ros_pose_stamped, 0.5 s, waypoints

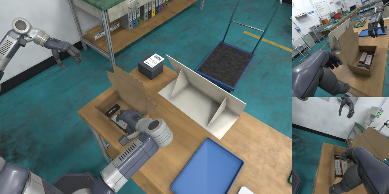R 441 -171 1021, -19 28 -94, 31 93 21, 83, tips 15 -3 125, 21 94 126, 4 96 126, -12 94 121, -28 96 107. L 470 223 1109, 0 -37 -93, -73 63 -25, 56, tips 15 -11 124, 21 -82 125, 4 -82 125, -12 -83 122, -27 -85 109. Base. Camera 241 -492 1708, 44 43 -79, 69 -72 0
right_pose: {position: {x: 0.4412, y: -0.1705, z: 1.0211}, orientation: {x: -0.145, y: -0.975, z: -0.124, w: 0.116}}
right_gripper: {position: 0.0834}
right_thumb: {thumb_x: 0.0151, thumb_y: -0.0030, thumb_z: 0.1247}
right_index: {index_x: 0.0209, index_y: 0.0945, index_z: 0.1259}
right_middle: {middle_x: 0.0038, middle_y: 0.0963, middle_z: 0.1255}
right_ring: {ring_x: -0.0120, ring_y: 0.0944, ring_z: 0.1214}
right_little: {little_x: -0.0279, little_y: 0.0959, little_z: 0.1067}
left_pose: {position: {x: 0.4696, y: 0.2226, z: 1.1095}, orientation: {x: 0.393, y: -0.900, z: 0.173, w: 0.075}}
left_gripper: {position: 0.0562}
left_thumb: {thumb_x: 0.0150, thumb_y: -0.0111, thumb_z: 0.1244}
left_index: {index_x: 0.0211, index_y: -0.0824, index_z: 0.1255}
left_middle: {middle_x: 0.0044, middle_y: -0.0824, middle_z: 0.1249}
left_ring: {ring_x: -0.0124, ring_y: -0.0833, ring_z: 0.1215}
left_little: {little_x: -0.0270, little_y: -0.0852, little_z: 0.1092}
base: {forward: 0.0000, left: 0.0000, turn_left: 0.000}

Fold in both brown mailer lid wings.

right_pose: {position: {x: 0.4768, y: -0.2096, z: 1.0355}, orientation: {x: -0.284, y: -0.925, z: -0.181, w: 0.178}}
right_gripper: {position: 0.0709}
right_thumb: {thumb_x: 0.0151, thumb_y: 0.0032, thumb_z: 0.1249}
right_index: {index_x: 0.0209, index_y: 0.0890, index_z: 0.1258}
right_middle: {middle_x: 0.0040, middle_y: 0.0880, middle_z: 0.1255}
right_ring: {ring_x: -0.0122, ring_y: 0.0881, ring_z: 0.1213}
right_little: {little_x: -0.0278, little_y: 0.0895, little_z: 0.1086}
left_pose: {position: {x: 0.5161, y: 0.2075, z: 1.1006}, orientation: {x: 0.475, y: -0.840, z: 0.223, w: 0.141}}
left_gripper: {position: 0.0548}
left_thumb: {thumb_x: 0.0150, thumb_y: -0.0121, thumb_z: 0.1244}
left_index: {index_x: 0.0211, index_y: -0.0814, index_z: 0.1255}
left_middle: {middle_x: 0.0044, middle_y: -0.0816, middle_z: 0.1249}
left_ring: {ring_x: -0.0124, ring_y: -0.0823, ring_z: 0.1215}
left_little: {little_x: -0.0270, little_y: -0.0842, little_z: 0.1092}
base: {forward: -0.0001, left: 0.0000, turn_left: 0.000}
